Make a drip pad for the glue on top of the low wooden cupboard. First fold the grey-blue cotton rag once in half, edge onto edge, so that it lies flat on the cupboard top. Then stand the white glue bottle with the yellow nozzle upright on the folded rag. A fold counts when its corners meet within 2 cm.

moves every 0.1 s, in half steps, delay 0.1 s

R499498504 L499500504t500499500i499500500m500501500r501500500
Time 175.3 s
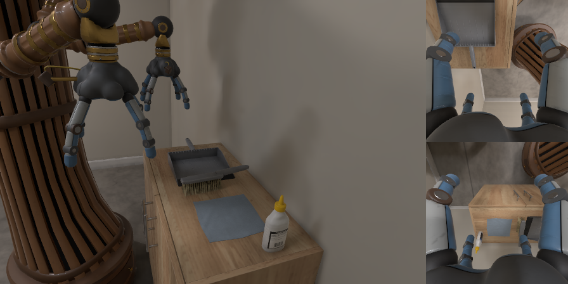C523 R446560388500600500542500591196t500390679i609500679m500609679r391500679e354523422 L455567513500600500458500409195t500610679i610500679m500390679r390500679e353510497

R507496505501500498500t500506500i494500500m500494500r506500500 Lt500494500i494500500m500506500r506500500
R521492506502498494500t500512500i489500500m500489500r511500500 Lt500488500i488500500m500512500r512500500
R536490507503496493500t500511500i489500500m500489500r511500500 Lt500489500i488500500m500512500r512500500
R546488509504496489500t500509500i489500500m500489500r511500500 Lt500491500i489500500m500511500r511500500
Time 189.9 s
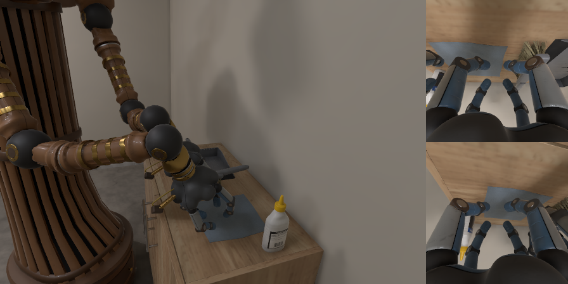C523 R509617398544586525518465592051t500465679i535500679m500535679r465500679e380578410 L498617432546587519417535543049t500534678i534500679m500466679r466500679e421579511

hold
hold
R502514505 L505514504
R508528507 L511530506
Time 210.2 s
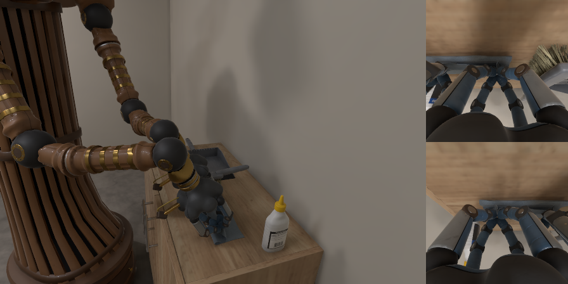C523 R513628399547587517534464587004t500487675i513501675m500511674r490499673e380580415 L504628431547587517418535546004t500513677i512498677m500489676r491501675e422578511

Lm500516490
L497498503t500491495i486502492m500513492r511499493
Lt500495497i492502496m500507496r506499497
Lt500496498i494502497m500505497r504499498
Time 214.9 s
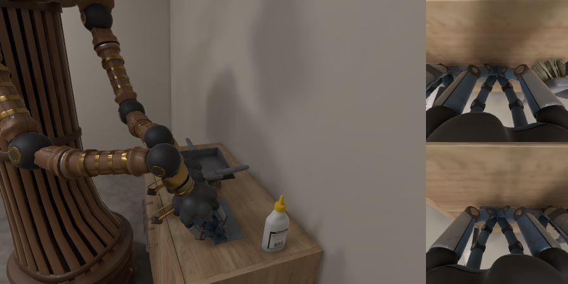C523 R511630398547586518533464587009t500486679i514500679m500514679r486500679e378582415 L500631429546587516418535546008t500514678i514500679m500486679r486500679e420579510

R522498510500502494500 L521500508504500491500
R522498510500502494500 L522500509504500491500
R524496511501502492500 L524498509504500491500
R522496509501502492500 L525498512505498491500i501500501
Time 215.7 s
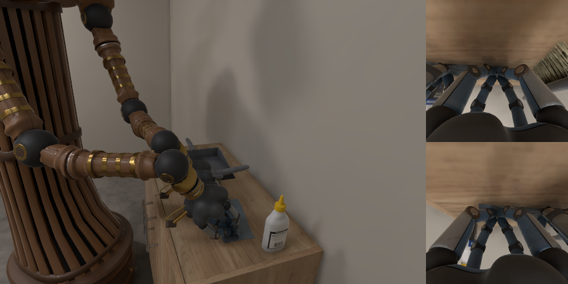C523 R521630401555580522528457586009t500486679i514500679m500514679r486500679e381579416 L511631432556581520422542547009t500514679i514500679m500486679r486500679e423578511

R511496506502500490500 L515498506506498489500
R511496506501498492500 L515496506504498491500
R514496508502498494500 L517498506503496493500t500499500
R516496508 L521496508
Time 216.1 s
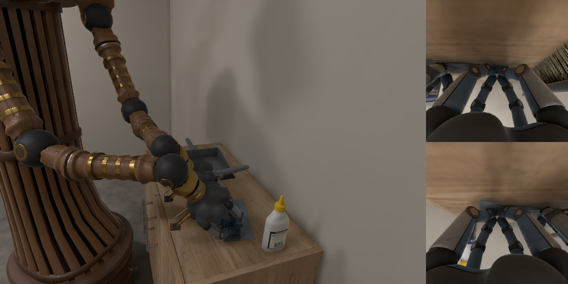C523 R524630402560576524524454586009t500486679i514500679m500514679r486500679e381579416 L515630433561576523425547547010t500515679i514500679m500486679r486500679e423578510

R516494508499500497500 L522496510503496499500
R514488508499500497500 L518492509
R509482505 L511482506
R495472502 L497472501
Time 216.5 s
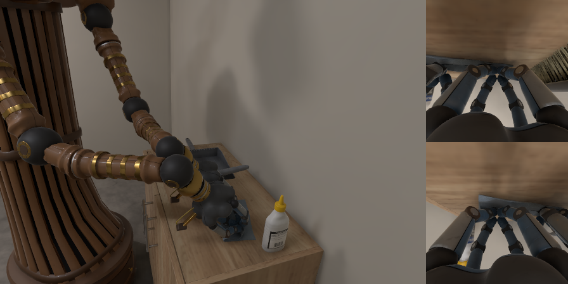C523 R528629404561575526522452585009t500486679i514500679m500514679r486500679e384577415 L520630435562574525425548546009t500514679i514500679m500486679r486500679e425576509

R484466498 L484464498
R474474494 L472470494
R472484494 L472484494
R484494496 L482494495
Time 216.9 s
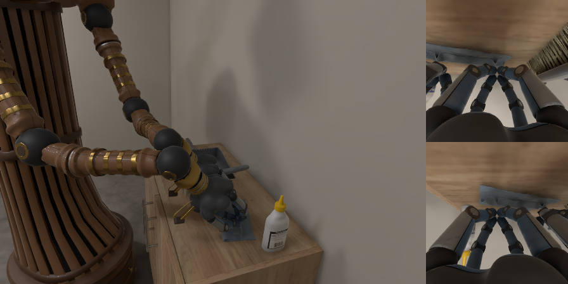C523 R525623403562574526522453585009t500486679i514500679m500514679r486500679e382579415 L517624434562574525425547546009t500514679i514500679m500486679r486500679e425576509

R496498500
hold
hold
R499500504499504502500 L499498504499502504500
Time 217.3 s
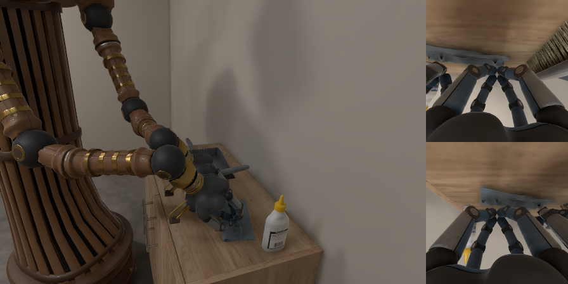C523 R523622402562574526522452585009t500486679i514500679m500514679r486500679e380580415 L515623433562574525425547546009t500514679i514500679m500486679r486500679e424577509

R497500503498508506500 L499500504498506506500
R496502505495510507500 L500502504500510506500e510502512
R496504505495512507500 L502502505500512506500
R496504505497514507500 L502502505497512507500
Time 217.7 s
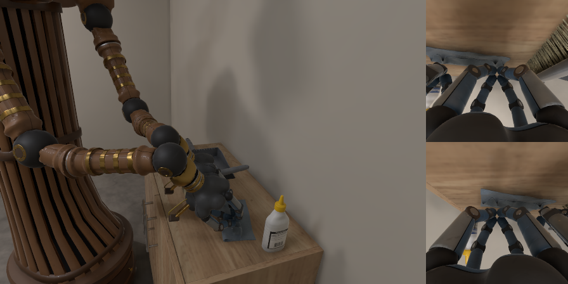C523 R523623402560577522527454585009t500486679i514500679m500514679r486500679e380580416 L515624433560577522425545549009t500514679i514500679m500486679r486500679e425578511

R496504505497514507500 L501502503497512507500
R496504505496514509500 L501500503497512507500
R498504506496514509500 L501502503497512507500
R498504506496514509500 L501502503498514506500
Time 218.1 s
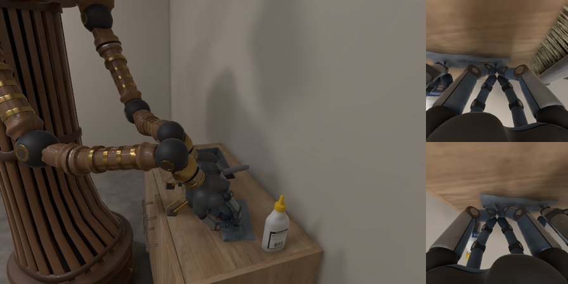C523 R522624402557580516537457582009t500486679i514500679m500514679r486500679e381581417 L516625434557581515427541555009t500514679i514500679m500486679r486500679e425579514

R498506506495514509500 L499502504500514506500
R498506506495512507500 L499504504500510506500
R498508506495510507500 L501508503498508506500
R499514504496508505500 L499514502
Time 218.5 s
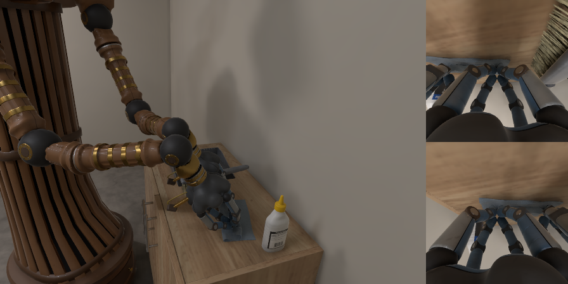C523 R521626402554584510547460579009t500486679i514500679m500514679r486500679e382580419 L516626434553584508430538561009t500514679i514500679m500486679r486500679e425581517

R501518503 L499516502500502500500
R507514503 L504512501
R513506505498502499500 L510504502501500496500
R515502506499502497500 L515500501502500494500
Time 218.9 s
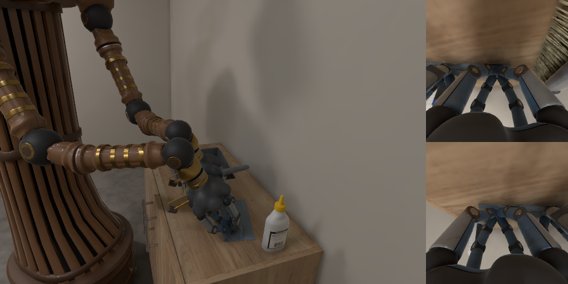C523 R522630402553585508549462578009t500486679i514500679m500514679r486500679e383580419 L517630434552585506431537562009t500514679i514500679m500486679r486500679e425581518

R516500504499502497500 L516500502
R518498505499502497500 L516498502501500496500
R519498505498502495500 L518498503502500494500
R518496503 L516498502502500494500
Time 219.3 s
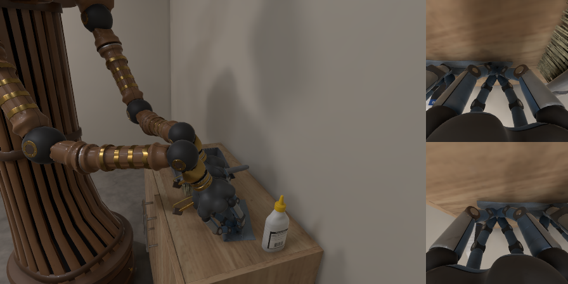C523 R526630402554584509549460578009t500486679i514500679m500514679r486500679e385578419 L521630434554584507432539563009t500514679i514500679m500486679r486500679e426580518

R514498503499502497500 L515498501
R509498504 L508498501501498498500
hold
L497498501501500498500
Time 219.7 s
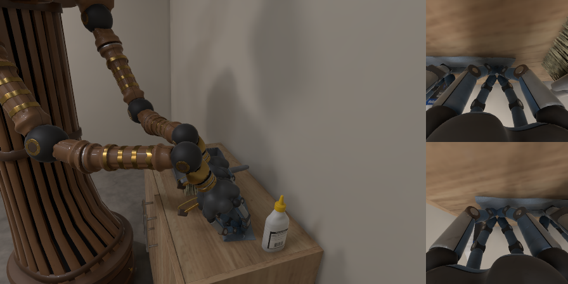C523 R529630402556582509548459578009t500486679i514500679m500514679r486500679e387577419 L524630434556583507433540563009t500514679i514500679m500486679r486500679e428579517

hold
R499498504498502499500
R501498503499502497500 L504498501501498496500
R506498502500502496500 L510498502502498494500
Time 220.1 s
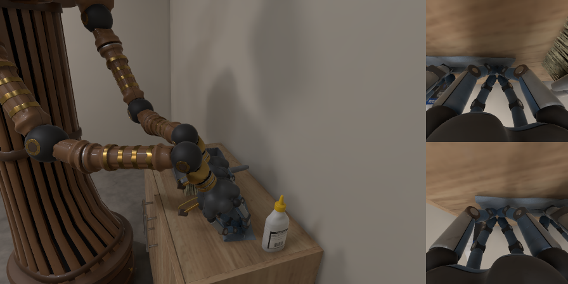C523 R529630402557582509547459578009t500486679i514500679m500514679r486500679e387577419 L524630434556582506434541563009t500514679i514500679m500486679r486500679e428579517

R507498503498502493500 L515498501503500493500
R507498503499502491500 L515498501503500493500
R505498504499502491500 L514498503503498493500
R505498504498500493500 L516498504503498493500
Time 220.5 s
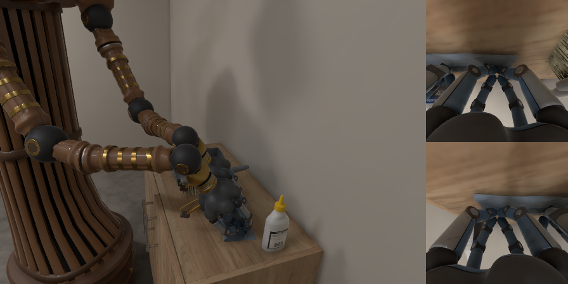C523 R532630402560579509546456577009t500486679i514500679m500514679r486500679e387577419 L527630434561579507436543564009t500514679i514500679m500486679r486500679e428579517

R505498504499500491500 L516498502501498492500
R506498502499502491500 L518498503502496494500
R509498504499502491500 L518498505502496494500
R516496504499500491500 L518498503502496494500
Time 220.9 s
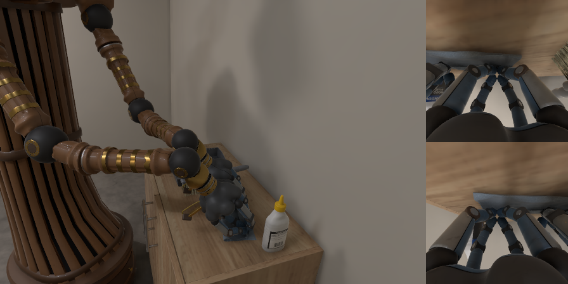C523 R534630402564576509544454577009t500486679i514500679m500514679r486500679e386578420 L531630434565575507439547564009t500514679i514500679m500486679r486500679e428579518

R518498505499500491500 L521498502502498494500
R518496505499502491500 L523496502502498494500
R514490503 L516490502502496494500
R507482503500500496500 L507482503
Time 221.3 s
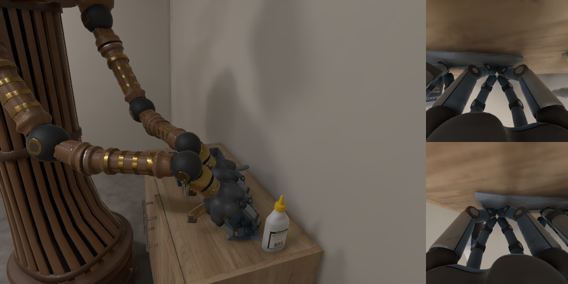C523 R538630403568572510541451577009t500486679i514500679m500514679r486500679e388577420 L536630435569572507441549564009t500514679i514500679m500486679r486500679e430578517

R495470502 L497472503
R482466502498502499500 L485466501
R471472502497502501500 L475472499501498503500
R471482502 L472482500
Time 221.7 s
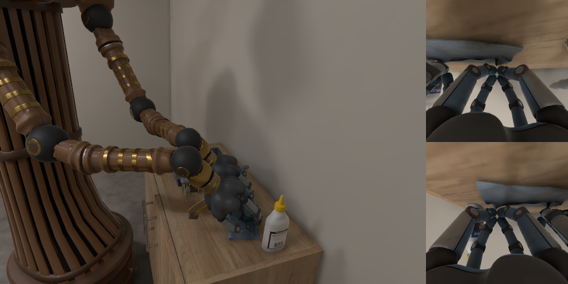C523 R538625403569572510541450577009t500486679i514500679m500514679r486500679e387577420 L536624435570571508442550564009t500514679i514500679m500486679r486500679e430578517

R482490502 L483490500
hold
hold
L499498502
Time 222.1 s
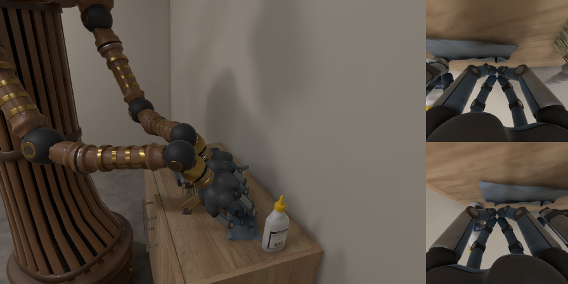C523 R534622403569572510541450577009t500486679i514500679m500514679r486500679e384580420 L532622434569572508441550564009t500514679i514500679m500486679r486500679e428579518

hold
hold
hold
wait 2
R497500503499502504500t500499500i501500500m500502500r498500500 L495502502500500504500
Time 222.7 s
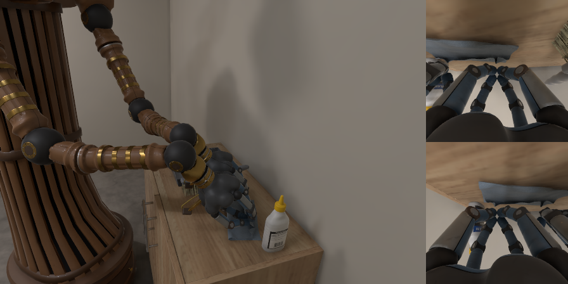C523 R534622403569572510541451577009t500486679i514500679m500514679r486500679e384580420 L532622435569572508441550564009t500514679i514500679m500486679r486500679e428579518

R495502502497502507500t500493500i507500500m500507500r492500500 L488506504501500509500
R495504502498502512500t500488500i513500500m500512500r487500500 L483508504500500511500
R495504502498502512500t500486500i515500500m500514500r486500500 L481510504499502513500
R497506501496502509500 L486514503498502510500
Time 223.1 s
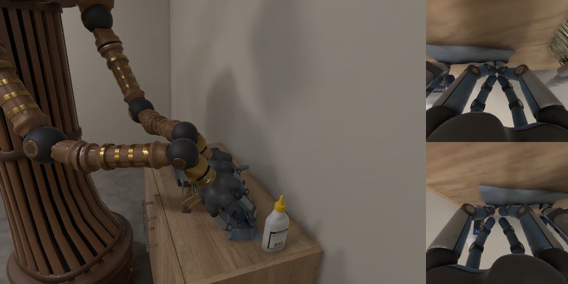C523 R533624403564576509544454577024t500478679i521500679m500521679r478500679e385578420 L530624435564576507439546564009t500514679i514500679m500486679r486500679e428579518

R497510501497502507500 L490516503
R499512502 L494516504501500503500
R499516504 L497516503
R497516503 L499514502
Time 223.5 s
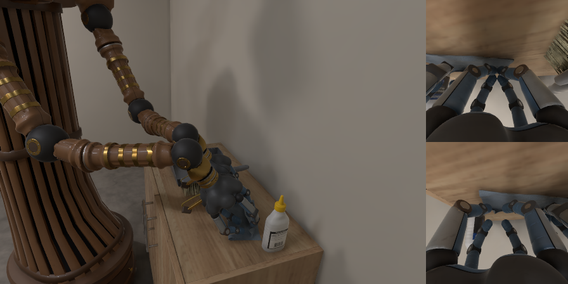C523 R533627403561579507547457577039t500470679i530500679m500529679r471500679e387577419 L528628435561579506437543565009t500514679i514500679m500486679r486500679e428580518

R496514500500500500500 L497514501
R492506499500496500500 L487508499500498500500
R486500497500494500500 L478500496500494500500
R481500495500492500500 L471498493500490500500
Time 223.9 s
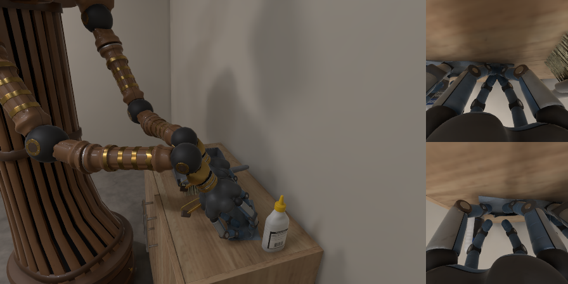C523 R532629402561579509545457578039t500471679i530500679m500529679r471500679e387577419 L527631435561579507436543564008t500514679i514500679m500486679r486500679e427580518

R479498494500490500500 L468498490500488500500
R478498491500488500500t500498501 L464498488500488500500
R476498491500486500500 L462498488500488500500
R475498493500486500500 L461498490500486500500
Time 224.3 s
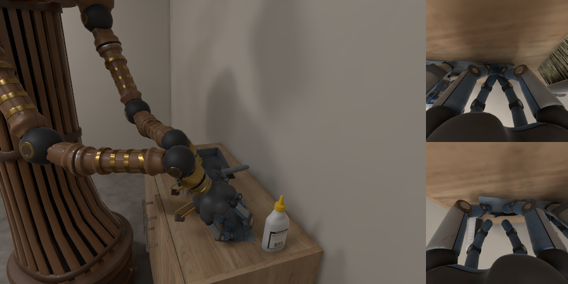C523 R527629401560579514539457581039t500471679i530500679m500529679r471500679e384579418 L519631433560579512431544558008t500514679i514500679m500486679r486500679e425580515

R475498493500488500500 L461498490500486500500
R476500491500488500500 L464498488500488500500
R479500492500488500500 L468498490502490501500
R482500495500490500500t500498501 L473498492502490501500
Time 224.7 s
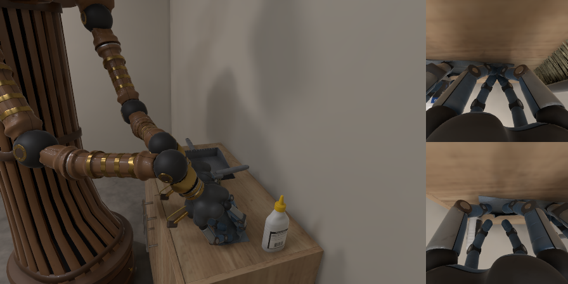C523 R522629399558579519530457585039t500471679i530500679m500529679r471500679e381580416 L511631430559579518426544551008t500514679i514500679m500486679r486500679e422579511

R486500497502494501500 L478498491500492500500
R492498499 L487498495
R497498501499498502500t500497501
hold
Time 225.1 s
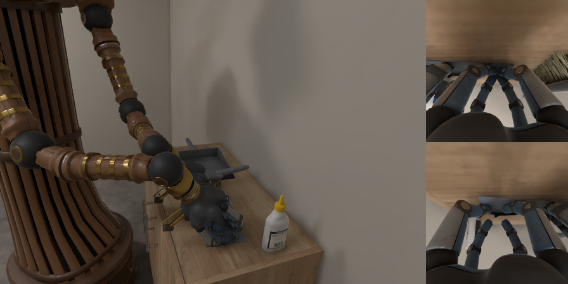C523 R519629398557579522527456586039t500471679i530500679m500529679r471500679e379580415 L507631428558579521424544548008t500514679i514500679m500486679r486500679e421578508

R499500502500500500500t500497501
hold
Rt500497501
L505494504
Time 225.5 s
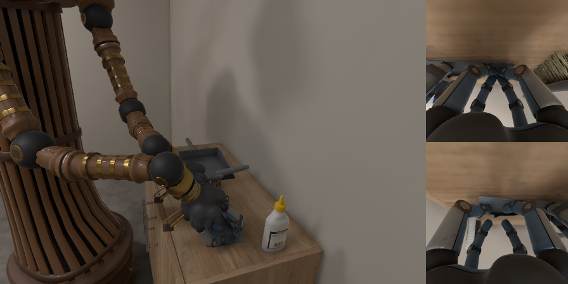C523 R519629398557579522527457586039t500471679i530500679m500529679r471500679e380580414 L507631428558579521424544548008t500514679i514500679m500486679r486500679e421578508

R499502504t500496501 L511492506
L514494508
R499502504 L518498509
Rt500496502 L521498508
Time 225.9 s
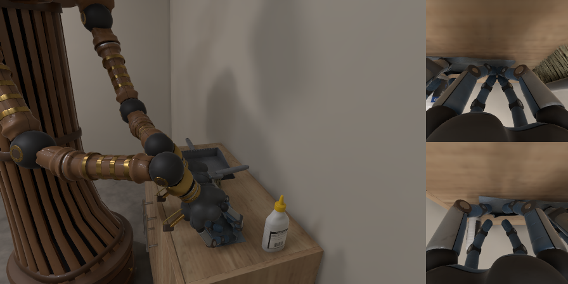C523 R519629398557579522527457586039t500471678i530500679m500529679r471500679e380580414 L510630429558579521424544548008t500514679i514500679m500486679r486500679e422578508

L521498508
L519498507
L519498507
L519496507
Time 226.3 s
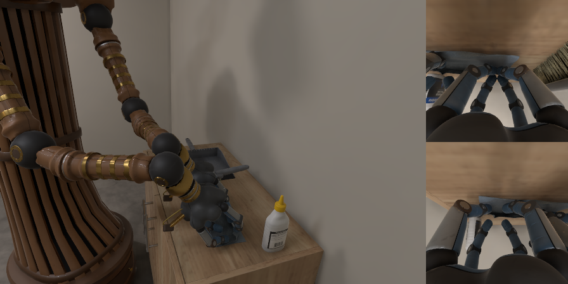C523 R519629398557579522527457586039t500471678i530500679m500529679r471500679e380580414 L514630430558579521424543548008t500514679i514500679m500486679r486500679e424576508

L519496507
Rt500495502 L519498507
L519500507
Ri500500501 L519500507
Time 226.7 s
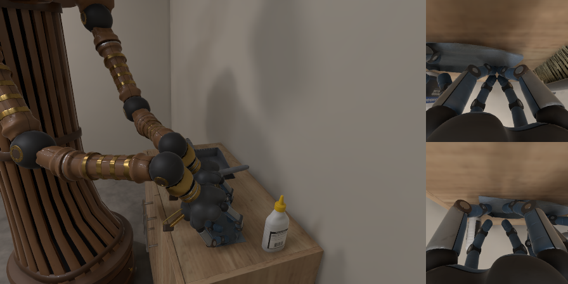C523 R519629398557579522527457586039t500471678i530500679m500529679r471500679e380580414 L519630431558579521424543548008t500514679i514500679m500486679r486500679e426575508

L519498507
Rt500495503 L517496506
L515498506
L509498505
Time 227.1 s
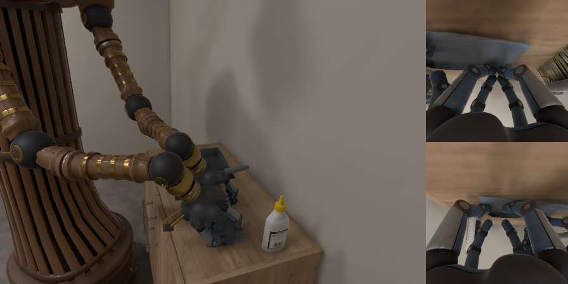C523 R519629398557579522527457586039t500471679i529500679m500529679r471500679e380580414 L523630432558579521424543548008t500514679i514500679m500486679r486500679e428573507

hold
hold
Ri500500499
Rt500494502 L497498501
L494494500501502498500
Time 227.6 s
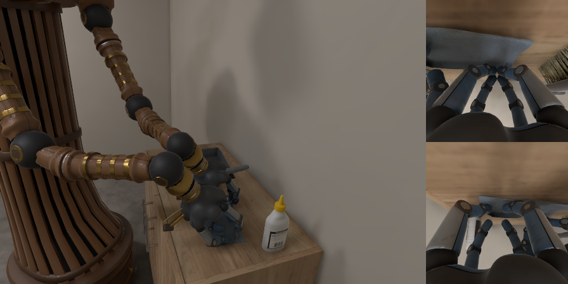C523 R519629398557579522527457586039t500471679i529500679m500529679r471500679e380580414 L524630432558579521424544548008t500514679i514500679m500486679r486500679e429573508

L488492498501504496500
Rt500494502 L486496497501504496500
L487502495
L494506500501500498500
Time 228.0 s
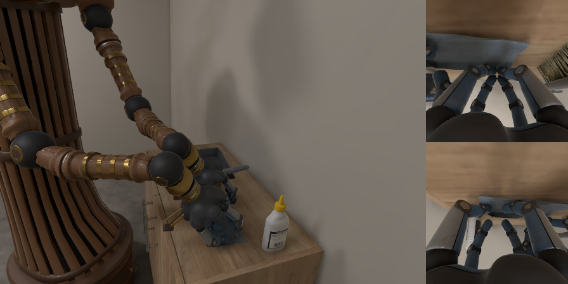C523 R519629398557579522527457586039t500471679i529500678m500529679r471500679e380580414 L522629432560577520426545550008t500514679i514500679m500486679r486500679e427574508

R499504502t500494502 L502508507
L502506516
L500502522
L498498523
